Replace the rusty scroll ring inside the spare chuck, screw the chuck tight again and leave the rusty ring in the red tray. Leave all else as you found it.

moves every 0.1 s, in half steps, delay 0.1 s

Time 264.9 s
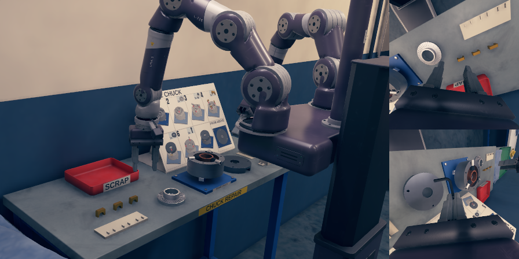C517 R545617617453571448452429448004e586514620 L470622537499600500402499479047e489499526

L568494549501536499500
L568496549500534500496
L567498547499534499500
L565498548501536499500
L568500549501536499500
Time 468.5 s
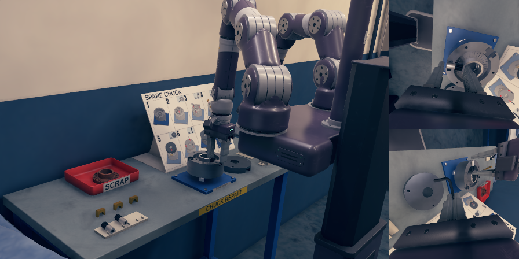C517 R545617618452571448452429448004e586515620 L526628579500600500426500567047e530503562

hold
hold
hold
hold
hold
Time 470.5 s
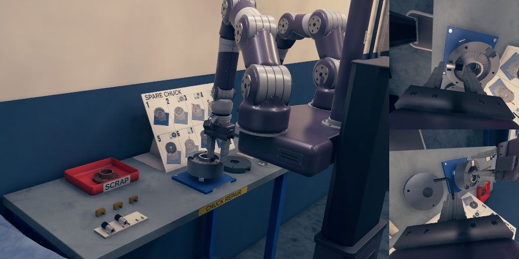C517 R545617618452571448452429448004e586515620 L526628579500600500426500567047e530503562

hold
hold
hold
hold
L499494496
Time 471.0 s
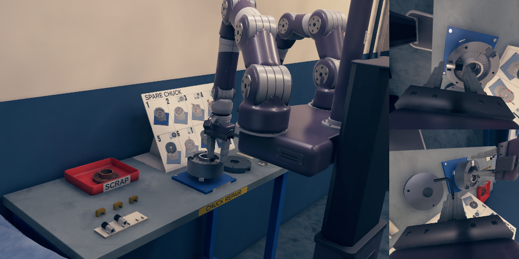C517 R545617618452571448452429448004e586515620 L526628579500600500426500567047e530503562

L497486494
L493476490
L489470483
L475472465
L459476451
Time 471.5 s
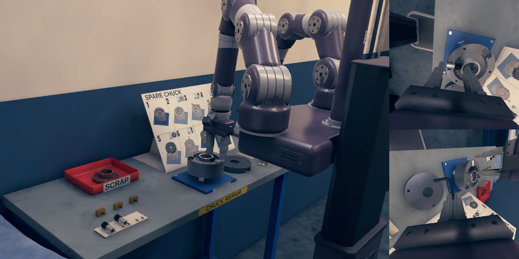C517 R545617618452571448452429448004e586515620 L525624577500600500426500567047e530499559

L447484438
L440488430
L435494429
L434498430
L435500432
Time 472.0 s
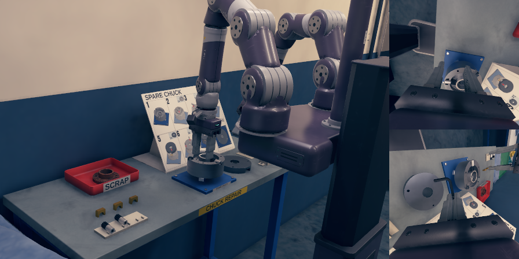C517 R545617618452571448452429448004e586515620 L511620563500600500426500567047e518494550

L437498430
L437496428
L436496426
L435496429
L435496432
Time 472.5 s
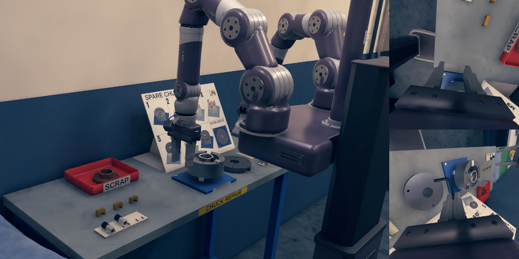C517 R545617618452571448452429448004e586515620 L495620544500600500426500567047e502494538

L435500432
L435508432
L437520433
L437528436
L437536439
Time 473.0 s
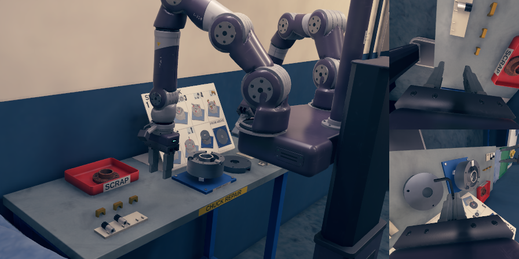C517 R545617617452571448452429448004e586515620 L480623527500600500426500567047e488497523

L437540442
L439544442
L442542442
L445538445
L449534452
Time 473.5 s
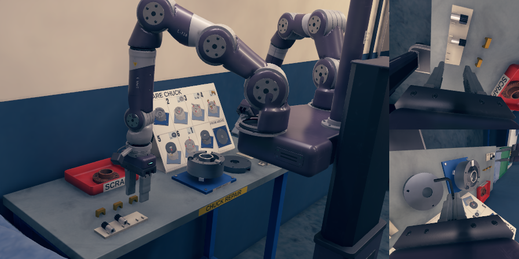C517 R545617617453571448452429448004e586515620 L465635511500600499426501567047e475509510

L464530465
L478524480
L490516490
L497508494
hold
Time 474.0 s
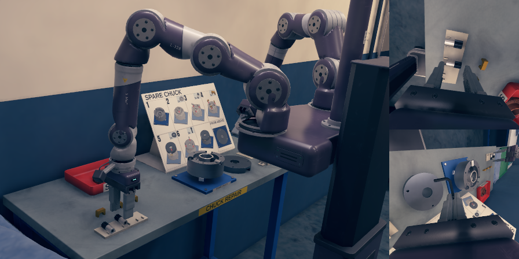C517 R545617617453571448452430448004e586515620 L457643503500600500426500567047e471517503

hold
hold
hold
hold
hold
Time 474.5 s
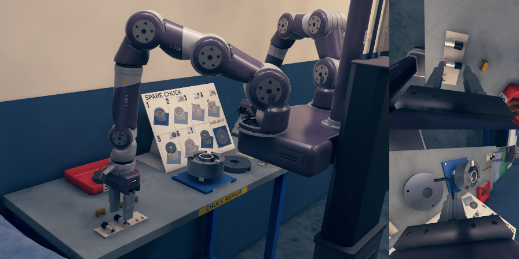C517 R545617617453571448452429448004e586515620 L457643503500600500426500567047e471517502

hold
L504498502
hold
hold
hold
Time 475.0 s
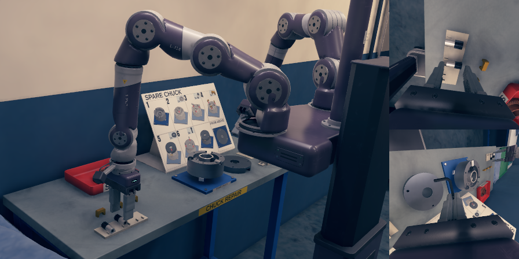C517 R545617617453571448452430448004e586515620 L457643503500600500426500567047e471517503

hold
hold
hold
hold
hold
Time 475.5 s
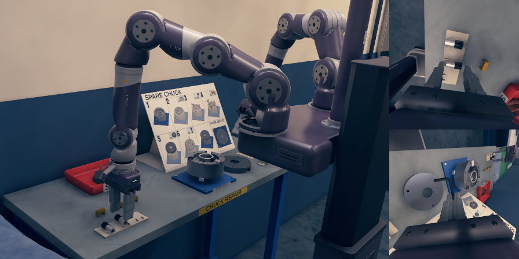C517 R545617617453571448452429448004e586515620 L457643503500600500426500567047e471517503

hold
hold
hold
hold
hold
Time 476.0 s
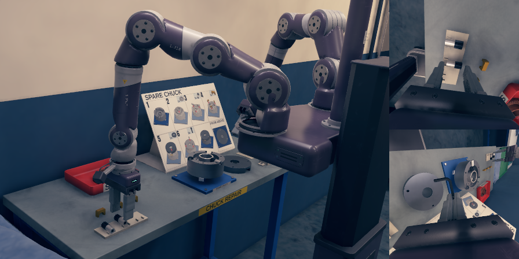C517 R545617617453571448452429448004e586515620 L457643503500600500426500567047e471517503

hold
hold
hold
hold
hold
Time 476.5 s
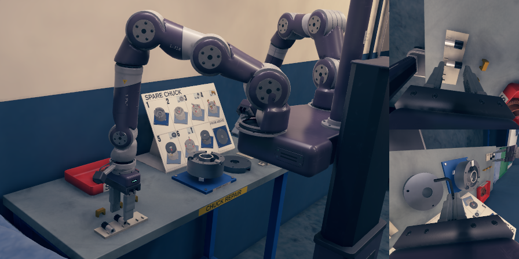C517 R545617617453571448452429448004e586515620 L457643503500600500426500567047e471517503

hold
hold
hold
hold
hold
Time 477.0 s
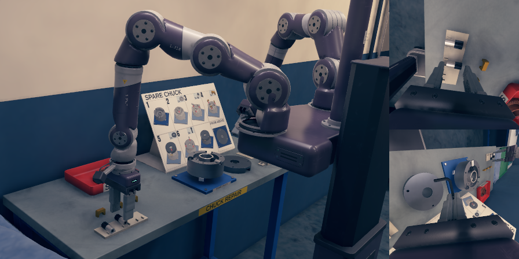C517 R545617617453571448452429448004e586515620 L457643503500600500426500567047e471517503

hold
hold
hold
hold
hold
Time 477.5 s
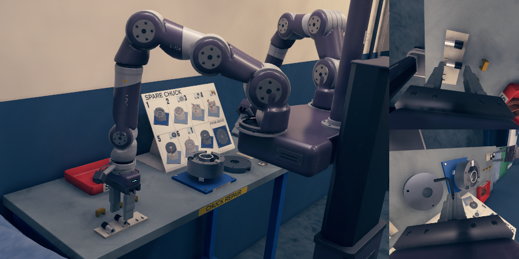C517 R545617617453571448452429448004e586515620 L457643503500600500426500567047e471517503

hold
hold
hold
hold
hold
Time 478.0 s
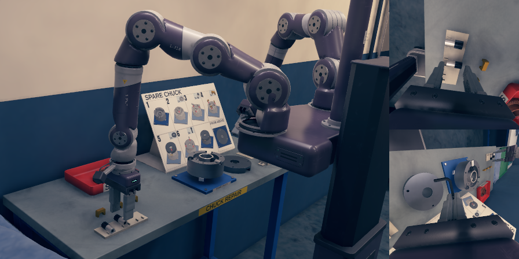C517 R545617617453571448452429448004e586515620 L457643503500600500426500567047e471517503

hold
hold
hold
hold
hold
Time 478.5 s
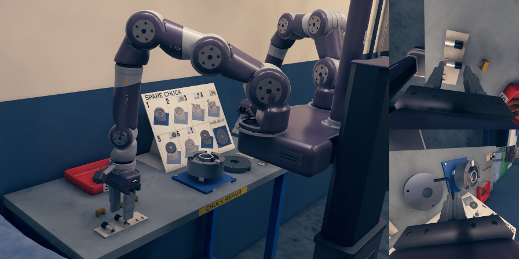C517 R545617617453571448452429448004e586515620 L457643503500600500426500567047e471517503

hold
hold
hold
hold
hold
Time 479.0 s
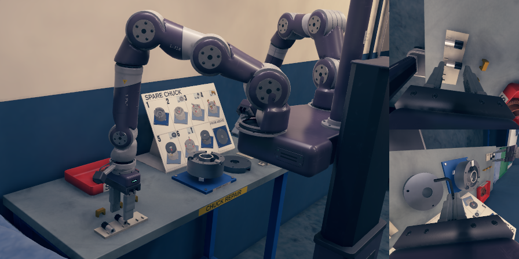C517 R545617617453571448452429448004e586515620 L457643503500600500426500567047e471517503

hold
hold
hold
hold
hold
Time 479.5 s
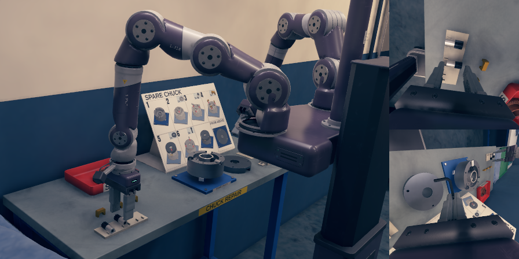C517 R545617617453571448452429448004e586515620 L457643503500600500426500567047e471517503

hold
hold
hold
hold
hold
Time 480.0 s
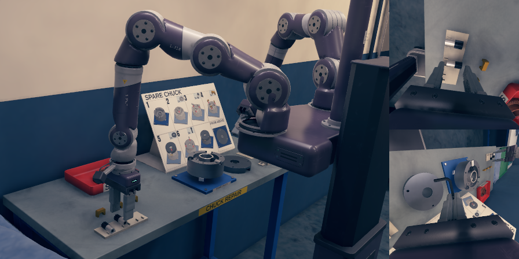C517 R545617617453571448452429448004e586515620 L457643503500600500426500567047e471517503

hold
hold
hold
hold
hold
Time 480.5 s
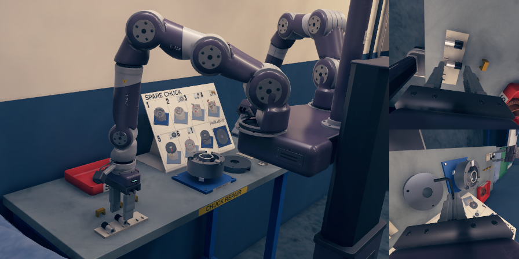C517 R545617617453571448452429448004e586515620 L457643503500600500426500567047e471517503

hold
hold
hold
hold
hold
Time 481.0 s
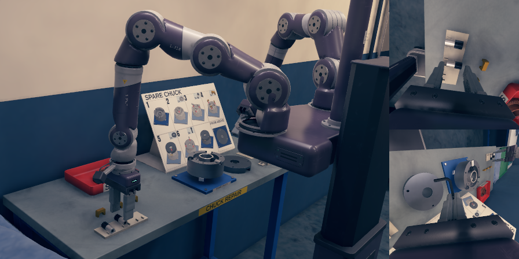C517 R545617617453571448452429448004e586515620 L457643503500600500426500567047e471517503

hold
hold
hold
hold
hold
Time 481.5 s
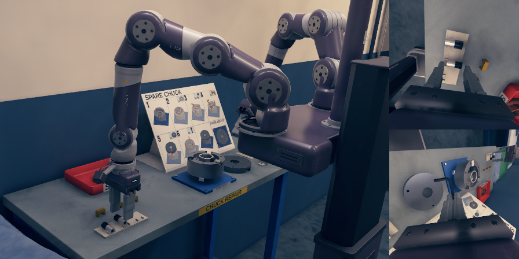C517 R545617617453571448452429448004e586515620 L457643503500600500426500567047e471517503

hold
hold
hold
hold
hold
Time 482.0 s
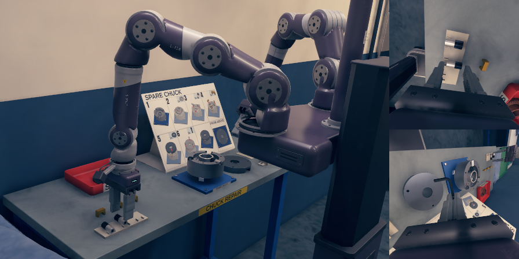C517 R545617617453571448452429448004e586515620 L457643503500600500426500567047e471517503

hold
hold
hold
hold
hold
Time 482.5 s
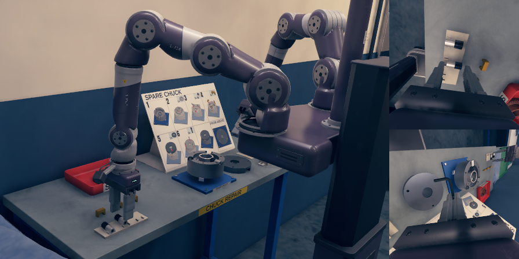C517 R545617617453571448452429448004e586515620 L457643503500600500426500567047e471517503

hold
L499502499
L497504497
L500506497
L501506499
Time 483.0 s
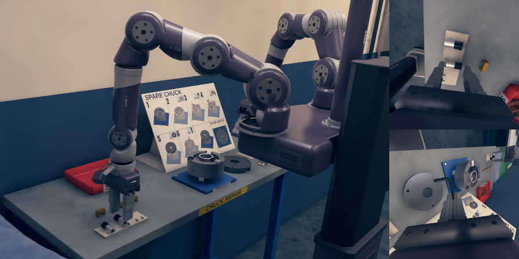C517 R545617617453571448452429448004e586515620 L457644503500600500426500567047e470518502

L501506499
L501504499
hold
hold
L503498500500500500495
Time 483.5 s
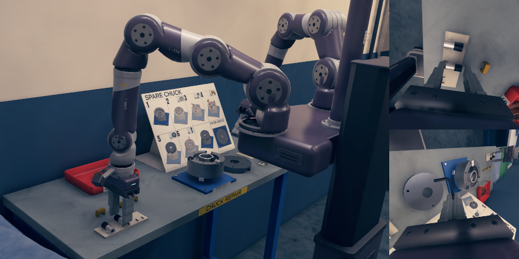C517 R545617617453571448452430448004e586515620 L457645503500600500426500567047e470519502

hold
L501498499500500500495
L501498499
L501498499500500500495
hold
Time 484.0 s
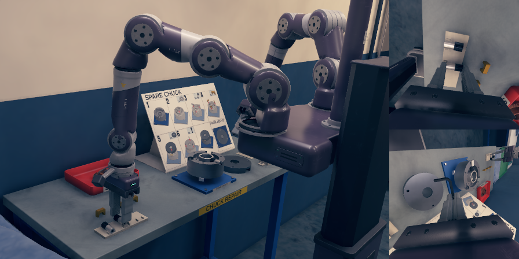C517 R545617617453571448452429448004e586515620 L457645503500600500426500567038e470519502

L503498500500500500495
L503498500501500501504
hold
L501498499500500500500
hold
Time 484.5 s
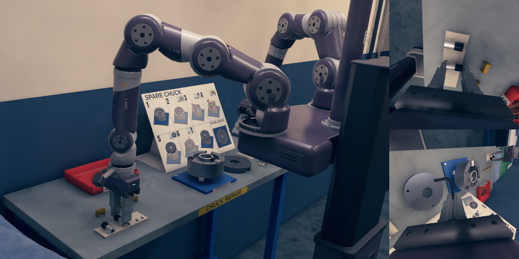C517 R545617617453571448452430448004e586515620 L457645503500600500426500567038e470519502

hold
L503496500
L503490500
L503482503500498500500
L505476506500496500500
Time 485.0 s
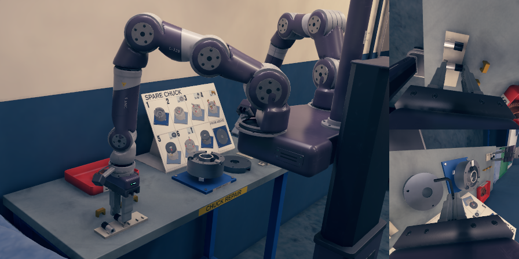C517 R545617617453571448452430448004e586515620 L457644503500600500426500567038e470519502

L512470516500490500500
L523466528500482500500
L529460542500474500500
L533458549500468500500
L538456555501466499500
